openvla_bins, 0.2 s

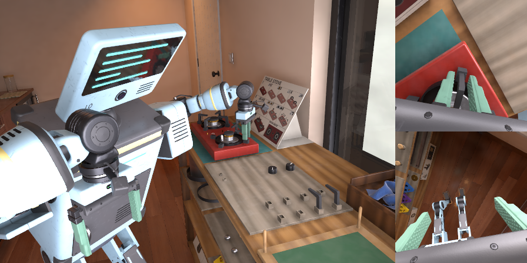R -166 193 601, 8 94 33, -62 31 -72, 110. L 218 19 1378, 7 94 33, -50 32 -80, 24. Base. Camera 1479, -8 -94 -33

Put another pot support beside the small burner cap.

128 128 128 128 128 128 255 127 116 124 128 128 128 55 128 128 128
